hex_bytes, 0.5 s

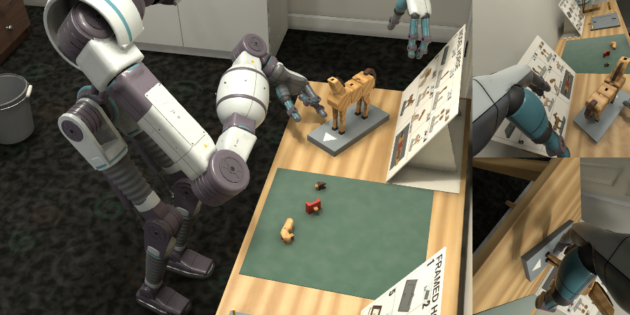R 125 1209 1541, 45 44 -78, 69 39 61, 64, tips 22 0 153, 22 115 154, 9 54 93. L 398 1042 1650, -23 97 -1, -29 -6 96, 119, tips 21 14 152, 30 -130 154, 6 -130 154. Camera 1290, -5 66 75, 100 7 0

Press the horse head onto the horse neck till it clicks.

8F22F1B997E3C1FD0D74A8008008008008008008008008008007FF800800800800000800800800800800800800800800
